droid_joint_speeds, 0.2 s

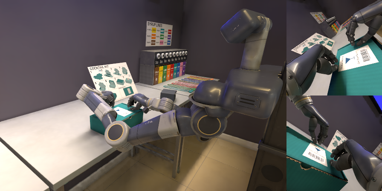R joints -16 32 -33 96 -43 -66 50, 579 45 977, 70 1 -71, 71 1 70, 5, tips 15 37 124, 21 57 125, 4 57 125, -12 58 121, -27 60 109. L joints 29 72 -50 47 -74 73 115, 659 126 980, 16 -44 -88, -32 83 -47, 5, tips 12 -37 124, 21 -57 125, 4 -57 126, -12 -57 121, -27 -59 109. Torso joints 512. Base. Camera -102 743 1368, 61 -73 -31, -75 -66 4

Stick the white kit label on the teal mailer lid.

[0.00, 0.01, 0.00, 0.01, 0.01, -0.02, -0.02, 0.79, 0.000, 0.000, 0.000, 0.000, 0.000, 0.000, 0.000, 0.000, 0.000, 0.000, 0.000, 0.000, 0.000, 0.000, 0.000, 0.01, 0.01, 0.00, 0.03, 0.00, 0.01, 0.03, 0.84, 0.005, -0.002, -0.001, 0.000, 0.000, 0.000, 0.000, 0.000, 0.000, 0.000, 0.000, 0.000, 0.000, 0.000, 0.000, 0.000, 0.000, 0.000, 0.00]
